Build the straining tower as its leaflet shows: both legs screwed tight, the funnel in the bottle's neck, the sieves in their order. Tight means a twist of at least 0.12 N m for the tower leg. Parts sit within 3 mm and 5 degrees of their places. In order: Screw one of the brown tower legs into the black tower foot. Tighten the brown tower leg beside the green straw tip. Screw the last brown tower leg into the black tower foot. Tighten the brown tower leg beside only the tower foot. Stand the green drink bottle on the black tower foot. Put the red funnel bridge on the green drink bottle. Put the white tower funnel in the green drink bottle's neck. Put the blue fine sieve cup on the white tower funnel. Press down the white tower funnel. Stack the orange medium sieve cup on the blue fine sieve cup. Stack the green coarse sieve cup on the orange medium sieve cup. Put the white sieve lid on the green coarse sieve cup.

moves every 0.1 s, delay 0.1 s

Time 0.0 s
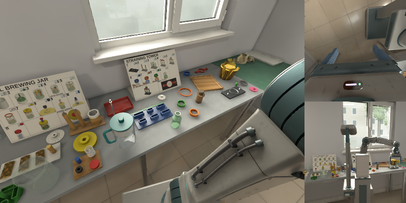C542 R633595279501600500403501478110e546524273 E486542

hold
R500497500
R500491500e500491500
R500483500e500482500
R500476500e500476500
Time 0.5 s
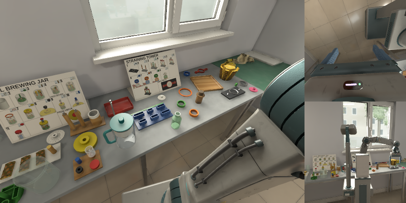C542 R633594279501600500403501478110e546524273 E486542

R500472500e499477500
R500474500e499478500
R500477500e500478500
R500478500e500478500
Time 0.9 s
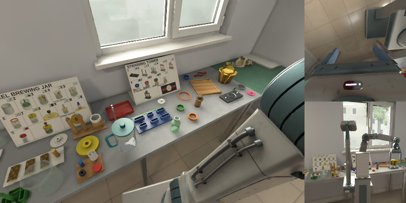C542 R633593279501600500403501478110e545524273 E486542

R500478500e500478500
R500480500e500478500
R500486500e501479500
hold
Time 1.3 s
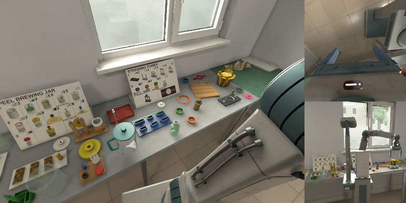C542 R633594279501600500403501478110e546524273 E486542

hold
hold
hold
hold
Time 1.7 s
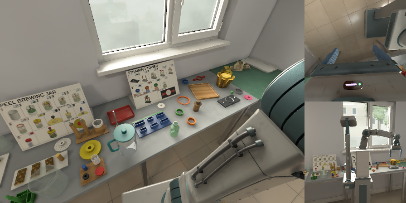C542 R633595279501600500403501478110e546524273 E486542

R493500514500499500460
R484501530500498500460
R470502544500496500460
R460503549500494500464
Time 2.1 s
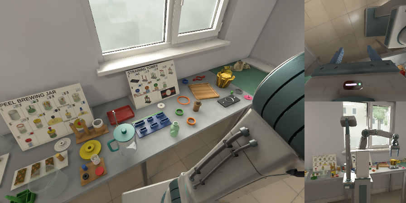C542 R627595289501600500403501475065e541523274 E486542

R454505549500492500500
R451507547500490500500
R449509545500490500500
R447508545500489501500
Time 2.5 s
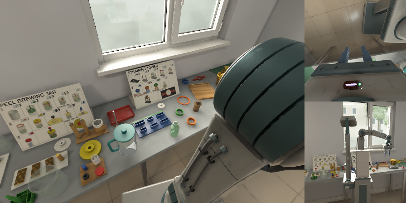C542 R608598309501600499407501463038e528522274 E486542

R446508544501489501500
R446508542501488501500e476501497
R445509539501488500500
R443509537500488500500
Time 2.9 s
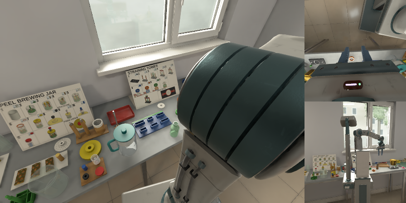C542 R586602326501600500415501448038e518523272 E486542

R442508538500488501500
R441506538500487501500
R440507537500487501500
R439509534501487500500e496501500
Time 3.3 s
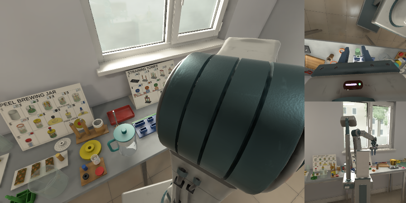C542 R562605341501600499425500434038e515523270 E486542

R439509533501487500500e501500503
R439508533501486501500e508499508
R439508534500486501500e517498513
R440509533500486501500
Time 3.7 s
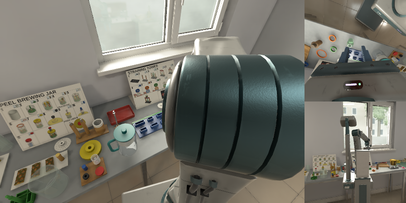C542 R537609355501600500439501421038e517523273 E486542

R437509532501485501500
R435509530501485501500
R435510529500485501500
R436512528500485501500
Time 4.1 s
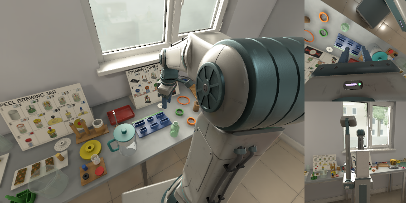C542 R511612367501600500457500410038e532523287 E486542

R436512526501485501500
R435511524501485501500
R434510523501484501500
R434511523500484501500
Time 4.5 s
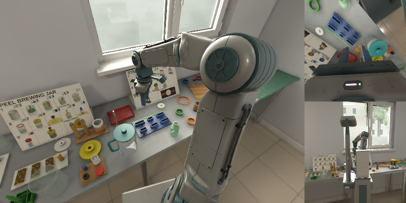C542 R485617377500600500477500403038e537531311 E486542

R434512521500484500500
R434513519500484500500
R435514518501483500500e466533546
R436513517501483501500e462535541
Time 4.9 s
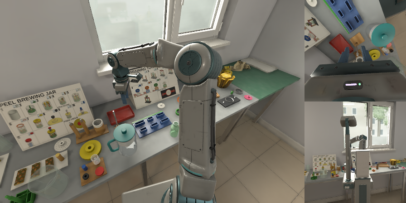C542 R458622384501600500500500400038e525543332 E486542

R435512516501483501500e456537534
R434512514501483501500
R432513510501482500500
R432514507500481500500
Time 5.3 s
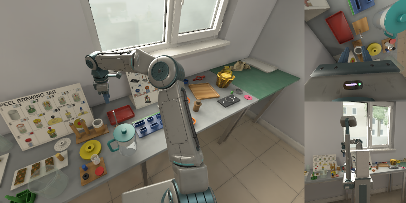C542 R431626390500600500524500403038e505558343 E486542

R432514504500481500500
R433514501501481500500
R435514492501481501500
R440515485501482501500
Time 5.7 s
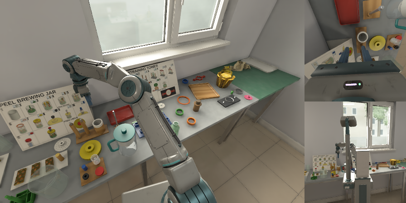C542 R403632389500600500549500413038e478577342 E486542

R463511489501488500500
R486505496
hold
hold
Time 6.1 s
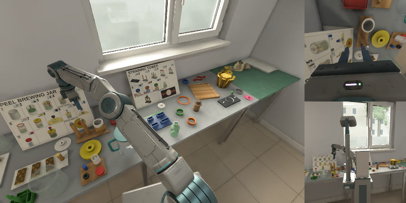C542 R394635386500600501558500419038e466586338 E486542

R499500500
hold
R494501491500498500500
R483504474500493500500
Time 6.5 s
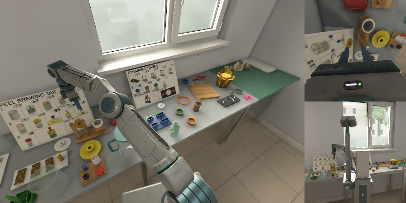C542 R393635385500600501559501419038e466586337 E486542

R479506466500492500500
R487504471500494500500
R497502483
R500500491
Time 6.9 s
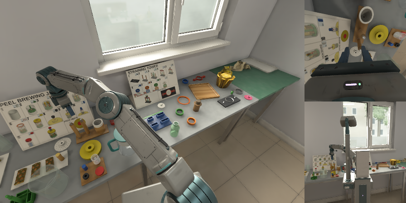C542 R387637374500600501566501424038e466582335 E486542

R500499496
hold
hold
hold
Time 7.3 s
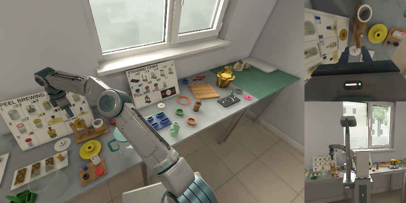C542 R387636373500600501565501424038e467581335 E486542

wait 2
R496510491500499500500e502502504
R492522483e502503504
R491536481500499500500e501507504
R494543487
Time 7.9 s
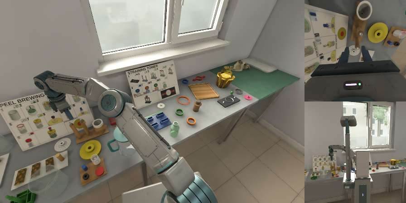C542 R386641370500600500566500425038e467582336 E486542

R498546493
R500543497
R501533499
R501522500
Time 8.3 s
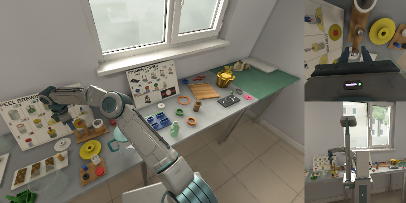C542 R384660366500600501566500425038e467588339 E486542

R500510500
hold
R500500500
hold
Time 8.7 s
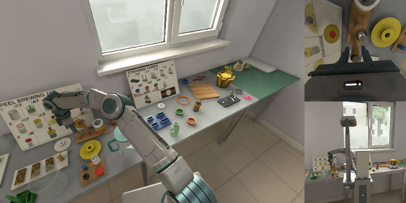C542 R384664366500600501566501425038e467589339 E486542

hold
hold
R500500499500500500462
hold
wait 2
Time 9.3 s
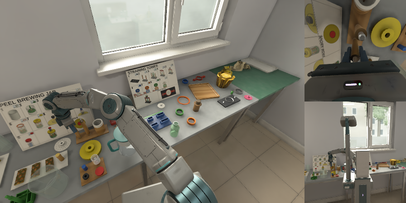C542 R384664366500600501566501425021e467589339 E486542

R501498500
R501488501
R501476501
R501465501
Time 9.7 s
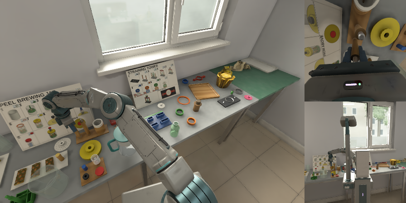C542 R384660366500600501566501425021e467587339 E486542

R501463500
R500468501
R500478500
R500489500
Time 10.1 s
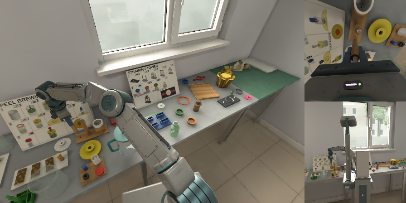C542 R385648367500600501566501425021e467582336 E486542

R500496500
hold
hold
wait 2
R500484500
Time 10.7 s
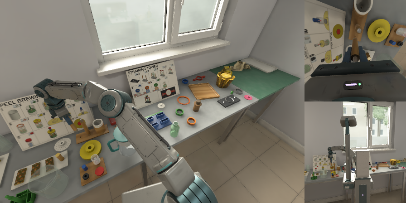C542 R385647367500600501566501425021e467582336 E486542

R501465501
R503444501e499486491
R507435501e498485489
R511431501500501500500e498483486
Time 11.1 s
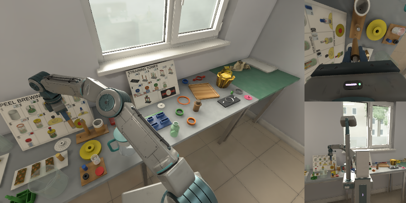C542 R385631367500600501566501425021e467577333 E486542

R517436502500502500500e502482488
R533451507500504500500e527471502
R552468514500505500500
R566482519500506500500
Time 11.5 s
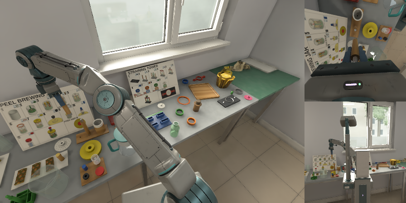C542 R395608369500600501563501423021e477565333 E486542

R571488518499507500500
R571493516499507499500
R571495515500507499500e564470499
R570495515500506500500
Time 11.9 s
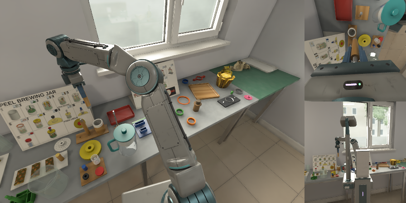C542 R423604376500600501556501417021e505550335 E486542

R570496515499507500500
R570499515499507500500
R569502514500507499500
R569504515500506499500e543487482
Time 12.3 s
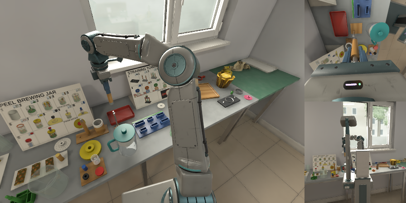C542 R452603381499600501548501412021e526541329 E486542

R569504515500506500500e540490483
R570505517500507500500
R571505518500507499500
R570505519500507499500
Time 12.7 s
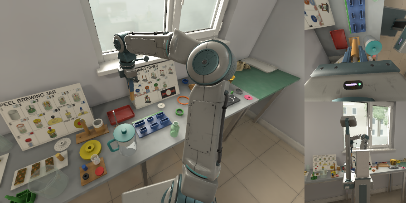C542 R480605388499600501539501408021e540537321 E486542

R570505518499507500500
R570505518500507500500e528501492
R570506517500506500500e528504494
R570507517500506499500e526505495
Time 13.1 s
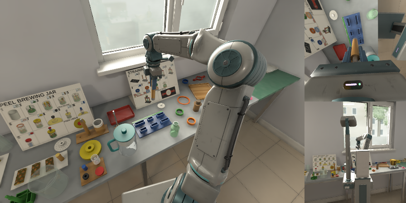C542 R505607394499600501532501405021e549537318 E486542

R570507516500507499500e525507497
R567506515500507500500
R562506513500506500500
R547505510500504500500
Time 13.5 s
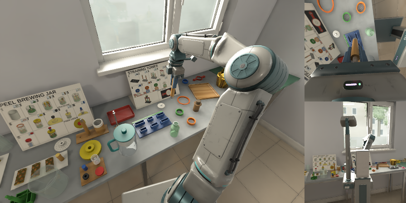C542 R537610401499600500522501402021e562541317 E486542

R530504507500503499500
R514502504
hold
hold
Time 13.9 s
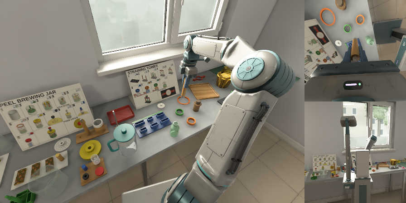C542 R548611403500600500518500402021e564542317 E486542

hold
hold
hold
B500500503
B500500508
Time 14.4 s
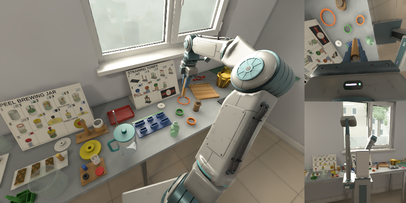C542 R548611403500600500518500402021e564542317 E486542

B499500514
B499500521
B499500527
B499500533
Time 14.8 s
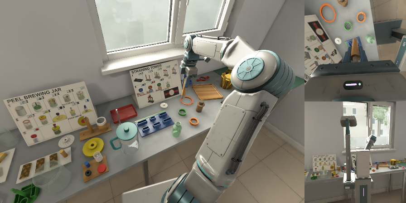C542 R548611403500600500518500402021e564542317 E486542

R499500500 B498500537
B498500542
B497500548
B497500553
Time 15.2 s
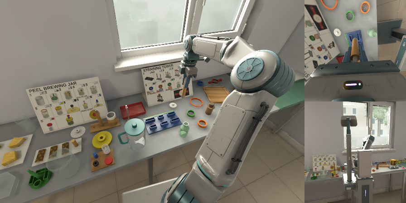C542 R547611403500600500518500402021e564542317 E486542

B497500558
B497500562
R499500500 B497500567
B497500571
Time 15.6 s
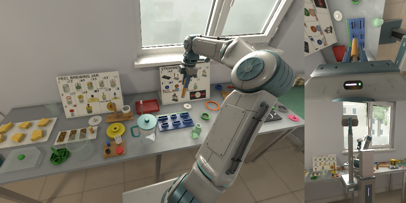C542 R547611403500600500518500402021e564542317 E486542

B497500575
B496500578
B496500581
B496500584
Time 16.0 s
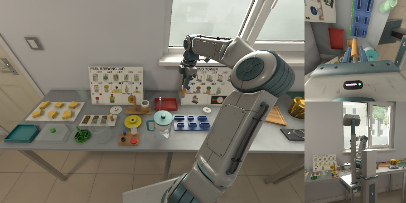C542 R547611403500600500518500402021e566542316 E486542

B496500587
B496500589
R499499500 B495500591
B495500592
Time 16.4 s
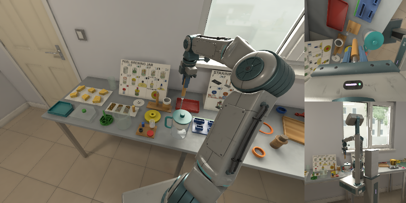C542 R547611403500600500518500402021e564542317 E486542

B495500594
B496500594
B496500594
B496499593
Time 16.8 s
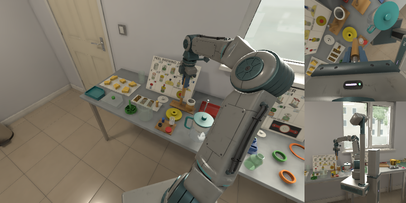C542 R547611403500600500518500402021e564542317 E486542

B495499593
B495500592
B495500591
B496500589
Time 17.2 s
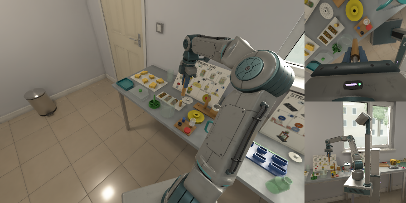C542 R547611403500600500518500402021e564542317 E486542

B496500587
B496500584
B496500581
B496500577
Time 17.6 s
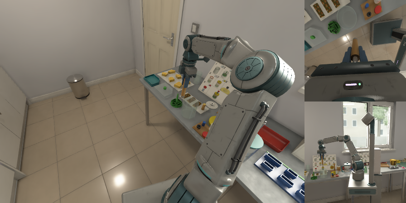C542 R547611403500600500518500402021e564542317 E486542

B496500573
R501500500 B496500570
B497500566
B497500561
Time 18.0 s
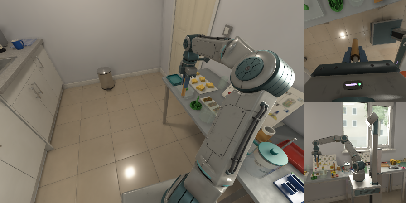C542 R547611403500600500518500402021e564542318 E486542

B497500556
B497500551
R501499499 B498500546
B498500541
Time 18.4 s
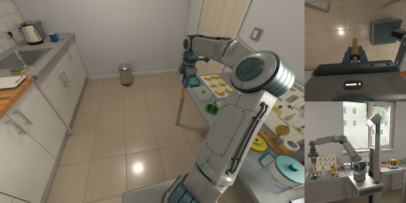C542 R547611403500600500518500402021e564542317 E486542

B498500535
B498500529
B499500523
B499500518
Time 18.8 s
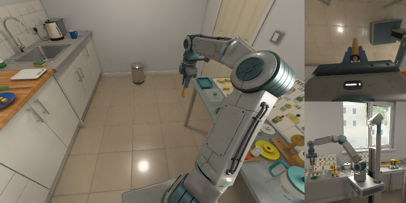C542 R547611403500600500518500402021e564542317 E486542

R501500500 B500500512
hold
B498500501
B492500498
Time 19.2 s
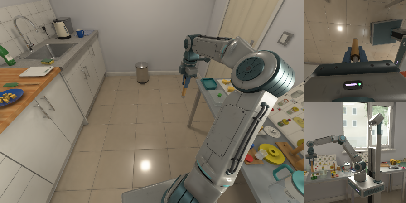C542 R548612403500600500518500402021e564542317 E486542

B486500497
B479500495
B472500495
B465500494
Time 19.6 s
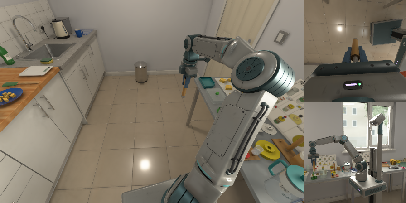C542 R548612403500600500518500402021e564542317 E486542

B459500493
B454500491
B449500490
B443500489
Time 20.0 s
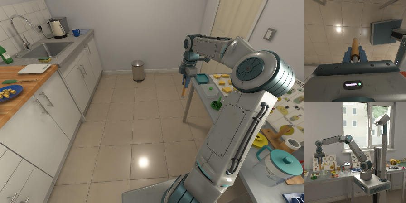C542 R548612403500600500518500402021e564542317 E486542

B438501488
B434501487
B431501487
B428501488
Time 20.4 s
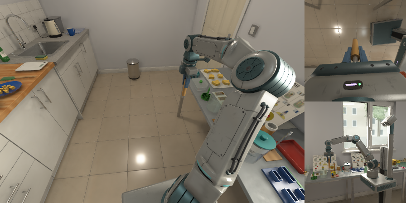C542 R548612403500600500518500402021e564542317 E486542

B425501486
B423501485
B422501485
B422501485
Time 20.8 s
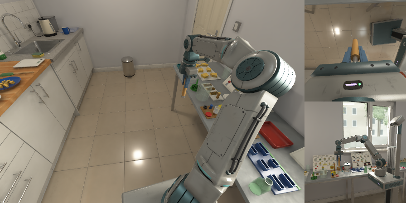C542 R548611403500600500518500402021e564542317 E486542

B422501485
B423501486
B424501486
B426501486
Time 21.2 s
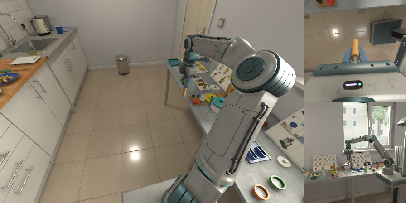C542 R548611403500600500518500402021e564542317 E486542

B428501486
B431501487
B435501488
B439501489
